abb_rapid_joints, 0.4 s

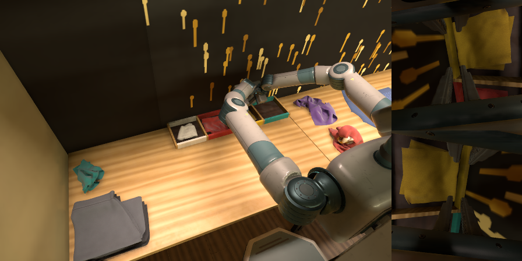R joints 93 14 -122 64 -97 44 152, 857 -110 85, 46 6 -88, 89 -4 46, 19. L joints 88 2 -111 52 80 -52 -35, 861 -13 90, 46 -7 -89, -89 4 -46, 19. Torso joints 737. Base. Camera -116 633 1097, 63 -25 -73, -37 -93 -1
T_ROB_R: MoveAbsJ [93.1,14.3,-121.8,64.2,-97.3,43.7,151.7], vmax, fine, tool0;
T_ROB_R: g_MoveTo 19.1;
T_ROB_L: MoveAbsJ [87.6,2.0,-111.3,51.5,79.6,-51.8,-34.5], vmax, fine, tool0;
T_ROB_L: g_MoveTo 18.6;
Set_torso [736.5];
Set_base [0.0,0.0,0.0];

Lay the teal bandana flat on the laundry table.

T_ROB_R: MoveAbsJ [96.5,18.9,-120.1,70.3,-94.7,45.1,149.9], vmax, fine, tool0;
T_ROB_L: MoveAbsJ [91.2,6.0,-110.2,59.7,79.9,-54.8,-31.6], vmax, fine, tool0;
Set_base [0.0,-0.1,0.0];
